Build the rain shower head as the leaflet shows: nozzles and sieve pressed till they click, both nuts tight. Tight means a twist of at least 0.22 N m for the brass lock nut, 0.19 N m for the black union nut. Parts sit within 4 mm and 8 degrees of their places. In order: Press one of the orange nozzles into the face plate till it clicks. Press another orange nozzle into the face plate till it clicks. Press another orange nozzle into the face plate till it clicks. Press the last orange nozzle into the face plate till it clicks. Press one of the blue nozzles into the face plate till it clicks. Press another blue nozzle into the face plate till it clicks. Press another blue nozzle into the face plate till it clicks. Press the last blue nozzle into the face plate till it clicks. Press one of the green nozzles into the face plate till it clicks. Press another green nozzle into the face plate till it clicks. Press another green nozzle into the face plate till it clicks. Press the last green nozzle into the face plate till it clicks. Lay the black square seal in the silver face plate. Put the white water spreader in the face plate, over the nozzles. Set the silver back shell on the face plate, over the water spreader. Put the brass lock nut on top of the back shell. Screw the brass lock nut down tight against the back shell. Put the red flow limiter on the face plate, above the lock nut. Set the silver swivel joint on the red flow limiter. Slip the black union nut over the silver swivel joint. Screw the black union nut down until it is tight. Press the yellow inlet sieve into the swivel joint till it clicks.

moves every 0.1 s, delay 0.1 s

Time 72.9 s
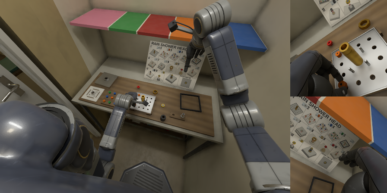C553 R548583365500600500538500592096t515488623i521606624m504606625r487607622l472604602e573584294 L480663358501600505487506401002t515466624i516441625m507455563r490458556l478458551e453637259

hold
L499500499
L498500500
L498501499
L498502498
L499502498
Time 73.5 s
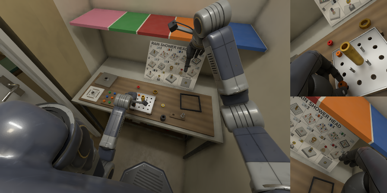C553 R548583365500600500538500592096t515488623i521606624m504606625r487607622l472604602e573584294 L479663359501600505487506401002t515466624i516441625m507455563r490458556l478458551e453637259

L500502499
L500503500
L500503500
L500504500
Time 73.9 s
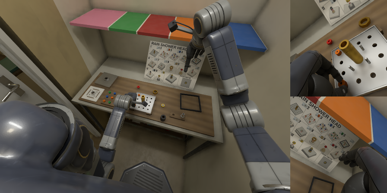C553 R548580362500600500539500592096t515488623i521606624m504606625r487607622l472604602e573581291 L479661355501600505487505401000t517464623i516442625m507455563r490458556l478458551e454634256

L500504499
L500499499
hold
hold
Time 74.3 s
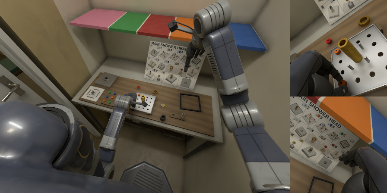C553 R548580362500600500539500592096t515488623i521606624m504606625r487607622l472604602e573581291 L479662355501600505487505401000t518464623i516442625m507455563r490458556l478458551e454634256

Lt502474488r500499500
hold
hold
hold
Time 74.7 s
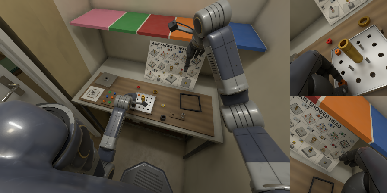C553 R548580362500600500539500592096t515488623i521606624m504606625r487607622l472604602e573581291 L479661355501600505486505401000t518464623i516442625m507455563r490457556l478458551e454634256

Lt500480492i504522490
Lt499484495i503518493
L500499498t498487496i502515494
Lt499489496i502512495
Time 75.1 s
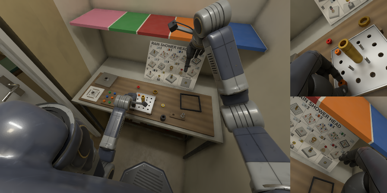C553 R548580362500600500539500592096t515488623i521606624m504606625r487607622l472604602e573581291 L479661355501600505486505401001t518464623i516442625m507455563r490457556l478458551e454634256

L499500498t500490497i502510496
Lt501491497i502509497
hold
Lt501492498i501508498
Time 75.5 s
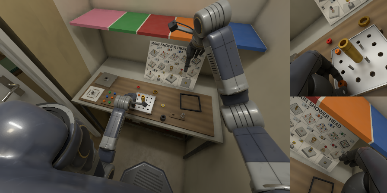C553 R548583365500600500538500592096t515488623i521606624m504606625r487607622l472604602e573584294 L479664358501600506487506401001t516465624i516442625m507455563r490457556l478458551e454637258

hold
Lt500493498i500508497
hold
Li501507497
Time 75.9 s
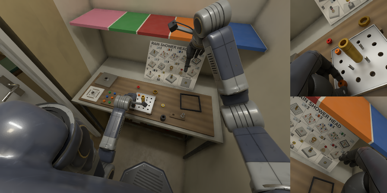C553 R548583365500600500538500592096t515488623i521606624m504606625r487607622l472604602e573584294 L479664358501600506487506401001t516465624i516442625m507455563r490457556l478458551e454637258

Li501507498
L500501498
hold
L500501499
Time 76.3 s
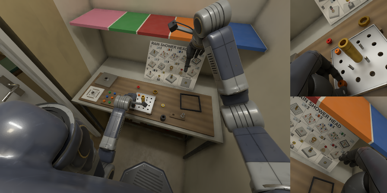C553 R548583365500600500538500592096t515488623i521606624m504606625r487607622l472604602e573584294 L479665358501600506487506401002t516465624i516441625m507455563r490457556l478458551e454637258

hold
L500501499
L500502499
hold
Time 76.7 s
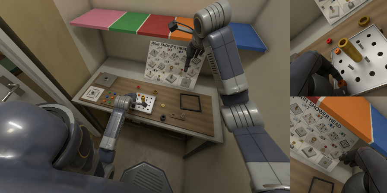C553 R548583365500600500538500592096t515488623i521606624m504606625r487607622l472604602e573584294 L479665358501600506487506401001t516465624i516441625m507455563r490457556l478458551e454637258

L500503499
hold
L500499499
L500499499
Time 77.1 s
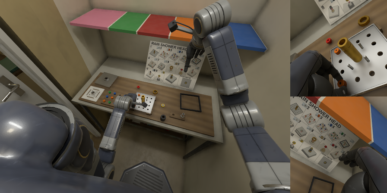C553 R548580362500600500539500592096t515488623i521606624m504606625r487607622l472604602e573581291 L479662355501600506487506401001t516465624i516441625m507455563r490457556l478458551e454634255

hold
hold
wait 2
Lt500494498i501508497
L500501498t501488496i503514495m500500501l500501501
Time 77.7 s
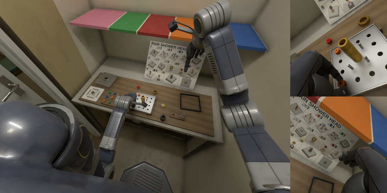C553 R548583365500600500538500592096t515488623i521606624m504606625r487607622l472604602e573584294 L479665358501600505487506401001t516465624i516441625m507455563r490457556l478458551e454637258

L500503498t502482494i504520492
L500504498
L500505498m500500499
L500505498t502482493l500499500
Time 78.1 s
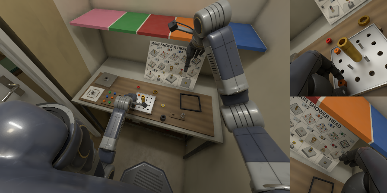C553 R548583365500600500538500592096t515488623i521606624m504606625r487607622l472604602e573584294 L479665358501600506487506401001t516464624i519442625m507455564r490457556l478459551e454637257

L500505498
L500505498t504483493i499520491
L500505497
Lt507483494i502520492
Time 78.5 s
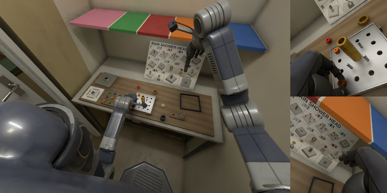C553 R548580362500600500539500592096t515488623i521606624m504606625r487607622l472604602e573581291 L479663355501600506486506401000t513463623i518442625m507455563r490457556l478458551e454634254

L499506497
hold
L501506498i500521490
hold
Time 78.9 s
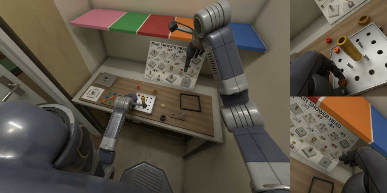C553 R548580362500600500539500592096t515488623i521606624m504606625r487607622l472604602e573581291 L479663355501600506487506401000t515463623i521441626m507455562r490457556l478458551e454634254

hold
L501501499t506485495
L502502499t503493498i498510496
L502501498t500501500i500499500
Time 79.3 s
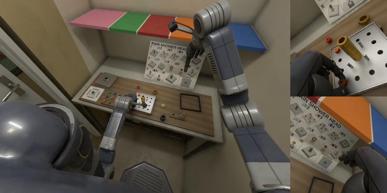C553 R548580362500600500539500592096t515488623i521606624m504606625r487607622l472604602e573581291 L479663355501600506487506401000t515463623i522442625m507455562r490457556l478458551e454634255

L502499497t500501500i500498501
L501495498t501503500i501497500
L500491498t501504500i501497500
L499488498t500507500i499494499m500501504r500501502l500501501
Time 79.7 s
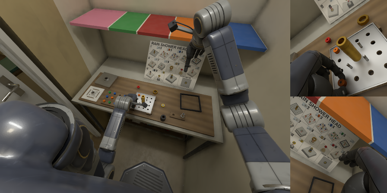C553 R548583365500600500538500592096t515488623i521606624m504606625r487607622l472604602e573584294 L479665358501600505487505401003t515465623i522439626m507455562r490457556l478458551e454637257

L499488498t500507501i496494500m500501506r500502506l501503503
L500492499i495496500m500500506r500501504l501501503
Lt500503501m500500506r500503504l501501505
Li497500500m499500506r500502504
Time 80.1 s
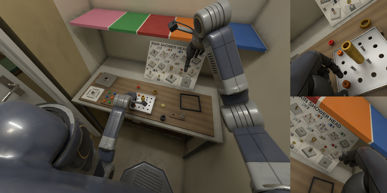C553 R548583365500600500538500592096t515488623i521606624m504606625r487607622l472604602e573584294 L478661357501600505487506401013t515472624i519432625m507456568r490459561l478460554e453637258

Li497500500l500501504
Li498500500
Lm500500501r500499502
L499499499l501500501
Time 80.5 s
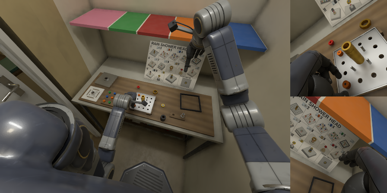C553 R548583365500600500538500592096t515488623i521606624m504606625r487607622l472604602e573584294 L479661357501600505487505401014t515474624i515432626m506457574r490461565l478461559e453637259

hold
hold
L500500499
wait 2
L493495502500501500500t500503500i500498500
L485491506
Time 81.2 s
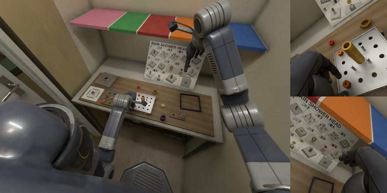C553 R548583365500600500538500592096t515488623i521606624m504606625r487607622l472604602e573584294 L478661357501600505487506401014t515474624i515432626m506457574r490460566l479461559e453637258

L474493512499502500500
L465497517498502500500
L460499519498502500500
L459498518499503500500
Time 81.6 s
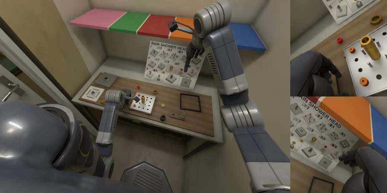C553 R548583365500600500538500592096t515488623i521606624m504606625r487607622l472604602e573584294 L468659363501600504484504401018t515477625i515430626m506457574r490460566l479461559e452638264

L460496516499503500500
L462496515499502501500
L462497517499502501500
L463500517499502500500
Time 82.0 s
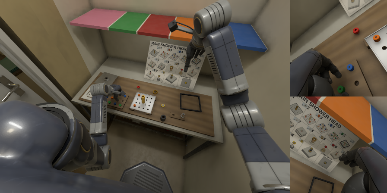C553 R548583365500600500538500592096t515488623i521606624m504606625r487607622l472604602e573584294 L450658371501600502480502402018t515477625i515430626m506457574r490460566l479461559e449637274

L471506513499502500500
L482510507
L493507502
hold
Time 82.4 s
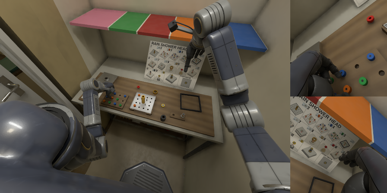C553 R548583365500600500538500592096t515488623i521606624m504606625r487607622l472604602e573584294 L437661377501600500477500403018t515477625i515430626m506457574r490460566l479461559e444635281

hold
hold
hold
hold
L500501498
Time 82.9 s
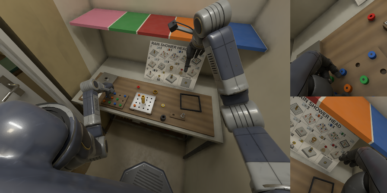C553 R548583365500600500538500592096t515488623i521606624m504606625r487607622l472604602e573584294 L437661377501600500478500403018t515477625i515430626m506457574r490460566l479461559e444635281

L500503497
L500504497
L500504497
L501504498
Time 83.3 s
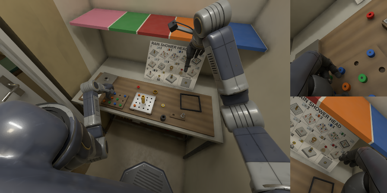C553 R548583365500600500538500592096t515488623i521606624m504606625r487607622l472604602e573584294 L437663376501600500478500403018t515477625i515430626m506457574r490460566l479461559e445636280

L501504499
L501504499
L501504498
L501503498
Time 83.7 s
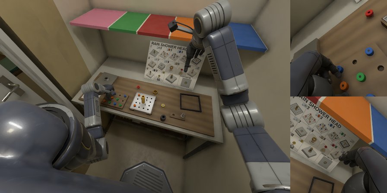C553 R548583365500600500538500592096t515488623i521606624m504606625r487607622l472604602e573584294 L437665376501600500478500403018t515477625i515430626m506457574r490460566l479461559e445636280

L500503498
L500502498
L500501499
hold
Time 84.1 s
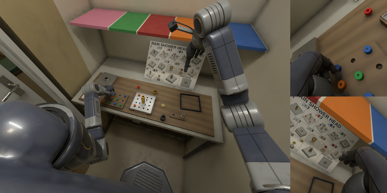C553 R548583365500600500538500592096t515488623i521606624m504606625r487607622l472604602e573584294 L437667376501600500478500403018t515477625i516430625m506457574r490460566l479461559e446636279

hold
Li499499500
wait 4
L500499499t501498500i499500500
Lt500494500i500505500
hold
L500499499t500495500i501506500
Lt500495500i500506500
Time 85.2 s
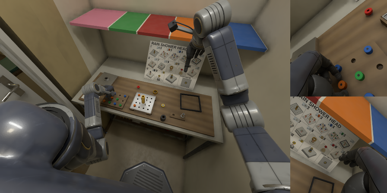C553 R548583365500600500538500592096t515488623i521606624m504606625r487607622l472604602e573584294 L437667376501600500478500403011t515472624i515434626m506457574r490460566l479461559e445636279

Lt500496500i500505500
Lt500496500i500506500
Lt500495500i501506500
Lt500498499i500503499
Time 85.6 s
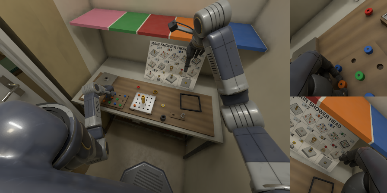C553 R548583365500600500538500592096t515488623i521606624m504606625r487607622l472604602e573584294 L437667376501600500478500403006t515468625i515438626m506457574r490460566l479461559e445636279

Lt500494498i501507497m500500499r500500499l500500499
L501498499t501490496i502511496m500500497r500500497l500500497
L501495499t501489497i502510497
L501492499m500500497r500500497l501500497
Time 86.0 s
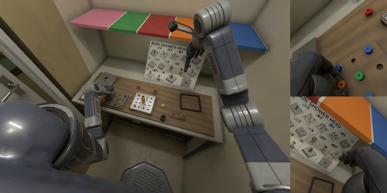C553 R548583365500600500538500592096t515488623i521606624m504606625r487607622l472604602e573584294 L437666376501600500478500403004t515467624i516440625m506456572r490460564l479461558e445636279

L500491499m500500497r500500497l501499498
L501486499m500500497l501499498
L505482499m500500497r500500497l500500498
L517483499
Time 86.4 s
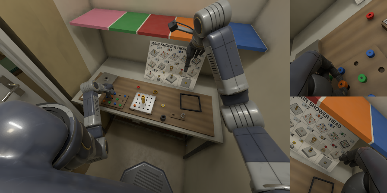C553 R548583365500600500538500592096t515488623i521606624m504606625r487607622l472604602e573584294 L437661376501600500478500403004t515467624i516440626m506456569r490460561l479460555e445636280

L529487499t502490497m500500497r500499497l500500498
L535488499
L535488499m500500497r500499498l500499498
L535488498
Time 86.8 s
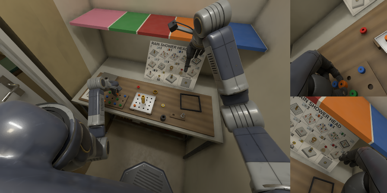C553 R548583365500600500538500592096t515488623i521606624m504606625r487607622l472604602e573584294 L450656376500600500478500403004t515467624i516440626m506456566r490459558l479460553e446636281

L537487498m500499498r499499499l500499499
L537487498
L537489497
L537491497m500500499r500499499l500499499
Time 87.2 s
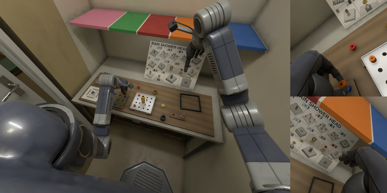C553 R548583365500600500538500592096t515488623i521606624m504606625r487607622l472604602e573584294 L465651376500600500478500403004t515467624i516440626m506455564r490458557l479459551e448635283

L537494498
L537495498
L538497498
L538498498
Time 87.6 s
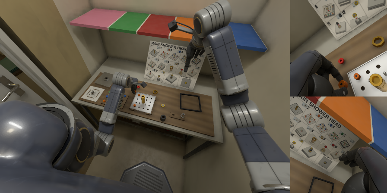C553 R548583365500600500538500592096t515488623i521606624m504606625r487607622l472604602e573584294 L482648375500600500478500403004t515467624i516440626m506455563r490458556l478458551e449634287

L538498499
L538499498
L538500498
L535503498e507494515
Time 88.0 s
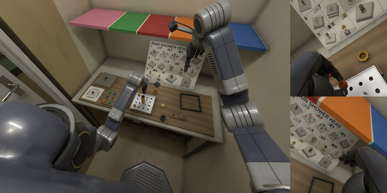C553 R548583365500600500538500592096t515488623i521606624m504606625r487607622l472604602e573584294 L499648375500600500478500403004t515467624i516440626m506455563r490457556l478458551e453633292

L530508498500500500500
L518519499
L506528500
L499528500
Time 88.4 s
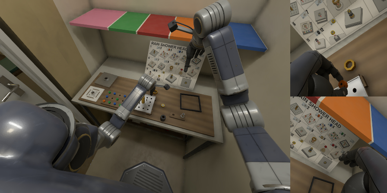C553 R548583365500600500538500592096t515488623i521606624m504606625r487607622l472604602e572584294 L509654375500600500478500403004t515467624i516440626m506455563r490457556l478458551e455631295

L498523499
L499513499
hold
hold
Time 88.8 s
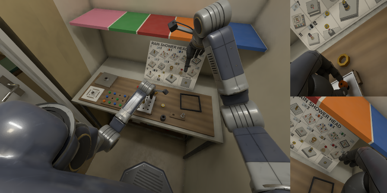C553 R548583365500600500538500592096t515488623i521606624m504606625r487607622l472604602e573584294 L509663375500600500478500403004t515467624i516440626m506455563r490457556l478458551e455633292

hold
L499500497
L499501496
L500501496
L500500497
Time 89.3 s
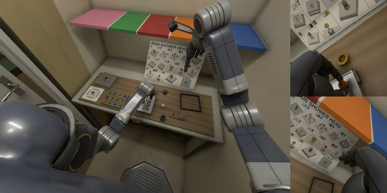C553 R548583365500600500538500592096t515488623i521606624m504606625r487607622l472604602e573584294 L509663374500600500478500403004t515467624i516440626m506455563r490457556l478458551e455633291

L500500498
hold
hold
Lt503490497i501510497r500499500
hold
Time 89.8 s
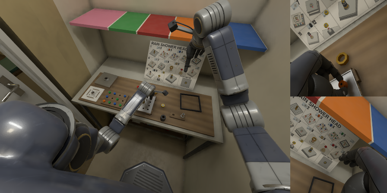C553 R548583365500600500538500592096t515488623i521606624m504606625r487607622l472604602e573584294 L509663374500600500478500403004t515467624i516440626m506455563r490457556l478458551e454633290

hold
L500500500
L500501500
L500501499
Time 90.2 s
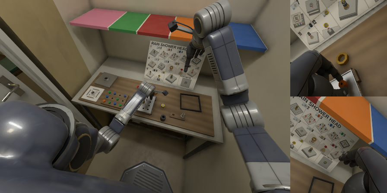C553 R548583365500600500538500592096t515488623i521606624m504606625r487607622l472604602e573584294 L509664374500600500478500403004t517467624i516440626m506455563r490457556l478458550e454633291

L500502498t500491498
L500502499
L500502499
L500503498
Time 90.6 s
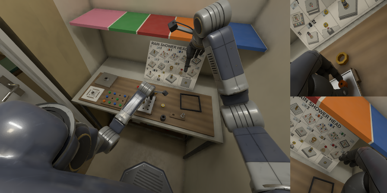C553 R548583365500600500538500592096t515488623i521606624m504606625r487607622l472604602e573584294 L509664375500600500478500403004t516467624i516440626m506455563r490457556l478458550e454633291

L500503498
L500498499
L500498499
hold
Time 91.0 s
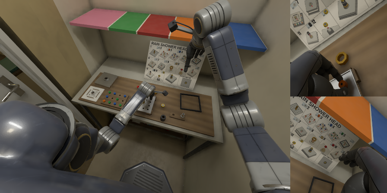C553 R548583365500600500538500592096t515488623i521606624m504606625r487607622l472604602e573584294 L509664374500600500478500403004t516467625i516440626m506455563r490457556l478458550e454633291

hold
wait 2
L500500499t501485495i503515495l500500501
L500503498t501481493i503519492
L500505498t501480493
